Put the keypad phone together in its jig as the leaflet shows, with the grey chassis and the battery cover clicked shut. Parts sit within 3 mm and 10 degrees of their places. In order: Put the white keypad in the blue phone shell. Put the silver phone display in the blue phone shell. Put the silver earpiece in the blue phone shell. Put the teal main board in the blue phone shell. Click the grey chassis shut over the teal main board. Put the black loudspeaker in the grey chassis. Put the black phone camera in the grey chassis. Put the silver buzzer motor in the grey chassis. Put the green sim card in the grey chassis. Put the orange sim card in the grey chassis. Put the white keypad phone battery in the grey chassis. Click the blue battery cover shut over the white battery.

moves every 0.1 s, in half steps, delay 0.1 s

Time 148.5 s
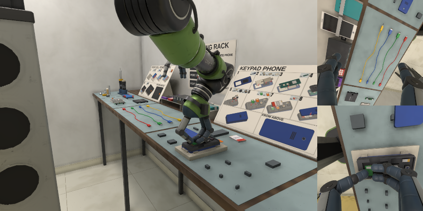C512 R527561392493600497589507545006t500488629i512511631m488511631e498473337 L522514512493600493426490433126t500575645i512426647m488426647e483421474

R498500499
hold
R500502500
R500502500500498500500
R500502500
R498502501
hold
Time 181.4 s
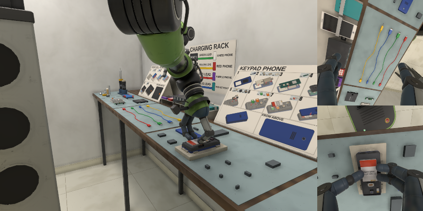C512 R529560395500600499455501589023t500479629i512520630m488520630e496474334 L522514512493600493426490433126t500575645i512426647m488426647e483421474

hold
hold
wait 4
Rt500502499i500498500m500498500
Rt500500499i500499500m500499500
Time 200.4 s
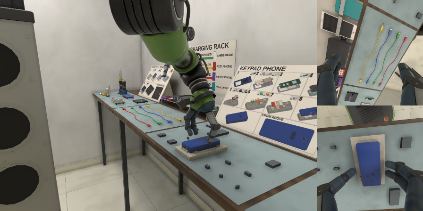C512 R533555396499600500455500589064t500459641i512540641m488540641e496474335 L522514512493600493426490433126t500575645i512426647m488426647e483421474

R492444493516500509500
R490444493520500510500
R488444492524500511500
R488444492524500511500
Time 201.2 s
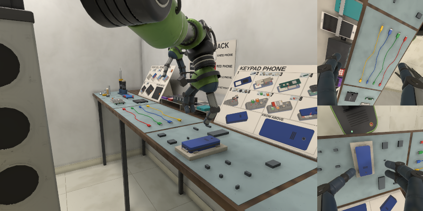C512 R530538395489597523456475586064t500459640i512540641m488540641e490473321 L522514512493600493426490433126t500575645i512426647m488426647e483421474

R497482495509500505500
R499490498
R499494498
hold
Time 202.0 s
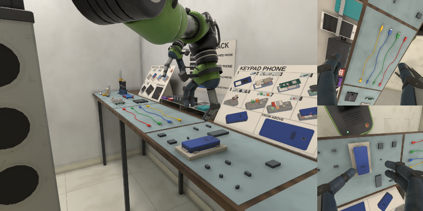C512 R530535395486595528457469585064t500459640i512540641m488540641e488472319 L522514512493600493426490433126t500575645i512426647m488426647e483421474

hold
hold
hold
hold
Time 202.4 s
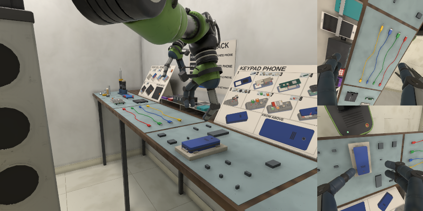C512 R530535395486595528457469585064t500459640i512540641m488540641e488472319 L522514512493600493426490433126t500575645i512426647m488426647e483421474

done
